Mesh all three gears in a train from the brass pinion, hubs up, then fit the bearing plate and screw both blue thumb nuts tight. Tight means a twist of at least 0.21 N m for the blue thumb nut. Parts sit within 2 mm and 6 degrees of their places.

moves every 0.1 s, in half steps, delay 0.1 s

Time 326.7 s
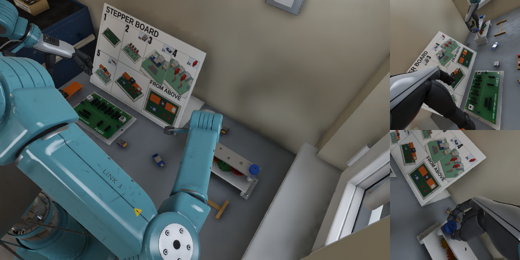C554 R518671360500600500525500597004t502534624i528561625m507544570e496610267 L413655401500600500405500467096t515512623i521394624m504394625e322631392

Rt511503499i494494498
Rt511504499i494494497
Rt510504499
Rt507504499
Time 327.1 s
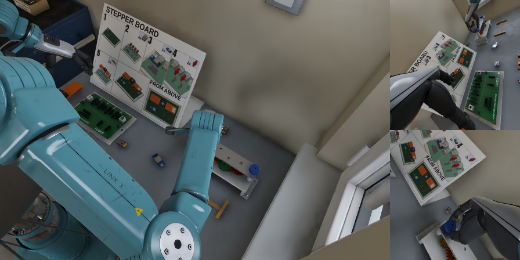C554 R519671360500600500525500597006t505533623i523564625m507544570e496610268 L413655401500600500405500467096t515512623i521394624m504394625e322631392

Rt506499500i499497499
Rt504493501i500503500
Rt504491501i501505500
Rt504493501i499505500
Rt504496501i496503501
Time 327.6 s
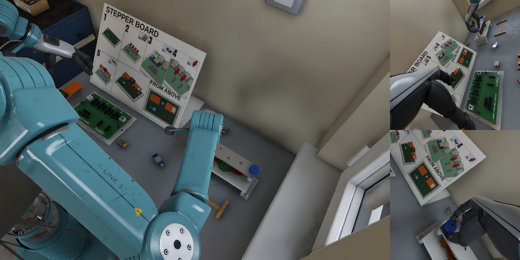C554 R518671360500600500526500597014t508527623i522567625m507544570e496610267 L413655401500600500405500467096t515512623i521394624m504394625e322631392

Rt506498500i494502500
Rt506499500i494501500
Rt499500500i501500500
Rt500500501i500500501m500499503
